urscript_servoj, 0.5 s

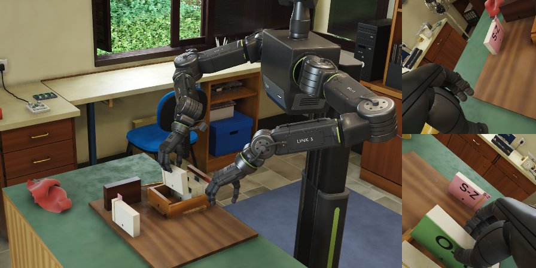R joints 72 19 -97 100 41 -59 72, 483 69 1029, -10 9 -99, 91 42 -5, 19, tips 13 24 104, 18 55 105, 4 55 105, -11 54 102, -23 52 92. L joints 98 99 -117 121 71 -38 13, 411 396 1083, 1 -1 -100, -97 26 -1, 42, tips 12 -12 105, 18 -67 106, 3 -66 105, -10 -67 102, -23 -69 91. Torso joints 894. Base. Camera 823 1683 1835, -24 -89 -38, -97 25 3
servoj([1.2629, 0.3298, -1.6944, 1.7372, 0.7221, -1.0330, 1.2483]) # right
rq_move(195) # right
set_thumb([0.013, 0.024, 0.104]) # right
set_index([0.018, 0.055, 0.105]) # right
set_middle([0.004, 0.055, 0.105]) # right
set_ring([-0.011, 0.054, 0.102]) # right
set_little([-0.023, 0.052, 0.092]) # right
servoj([1.7167, 1.7295, -2.0419, 2.1072, 1.2389, -0.6582, 0.2279]) # left
rq_move(121) # left
set_thumb([0.012, -0.012, 0.105]) # left
set_index([0.018, -0.067, 0.106]) # left
set_middle([0.003, -0.066, 0.105]) # left
set_ring([-0.010, -0.067, 0.102]) # left
set_little([-0.023, -0.069, 0.091]) # left
set_torso([0.894])
set_base([0.000, 0.000, 0.0000])

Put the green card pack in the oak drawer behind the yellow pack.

servoj([1.2330, 0.3310, -1.7138, 1.7171, 0.6845, -1.0102, 1.2349]) # right
rq_move(241) # right
set_thumb([0.014, 0.041, 0.099]) # right
set_index([0.018, 0.046, 0.102]) # right
set_middle([0.003, 0.051, 0.104]) # right
set_ring([-0.010, 0.050, 0.101]) # right
set_little([-0.023, 0.053, 0.092]) # right
servoj([1.7165, 1.7298, -2.0421, 2.1068, 1.2395, -0.6575, 0.2267]) # left
rq_move(120) # left
set_index([0.017, -0.067, 0.105]) # left
set_base([0.000, 0.000, -0.0001])
